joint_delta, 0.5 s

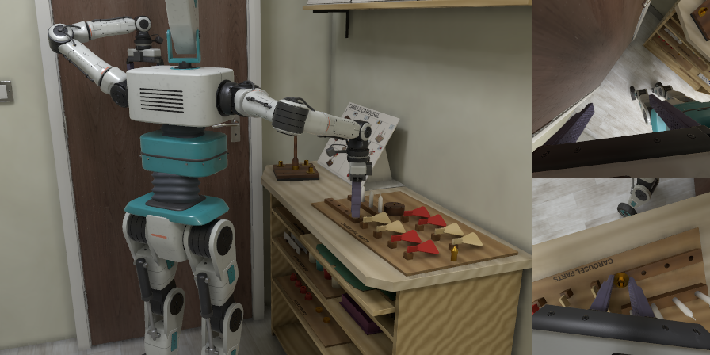R joints 90 133 -106 115 -97 75 -127, 125 -584 890, 0 0 -100, 94 35 0, 34. L joints 17 124 16 124 137 -96 37, 262 326 1198, 0 0 -100, 0 -100 0, 128. Torso joints 408. Base. Camera -1441 -1078 1492, 85 44 -29, 46 -89 -1

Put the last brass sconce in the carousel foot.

R501502508502503509499466 B500500500
